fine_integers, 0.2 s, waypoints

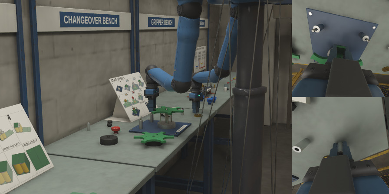R 512 -383 17, 0 0 -100, 2 -100 0, 19. L 449 95 109, 0 0 -100, 41 -91 0, 25. Base. Camera -1119 1676 571, 71 -69 -17, -70 -71 -1
51155,-38348,1723,-31377,-338,-25,1853,44903,9520,10881,-30712,-6513,36,2452,0,0,0

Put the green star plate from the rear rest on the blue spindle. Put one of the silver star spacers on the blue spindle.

51148,-38350,1731,-31376,-338,-26,20,44875,9585,10120,-30729,-6525,54,0,-8,5,1
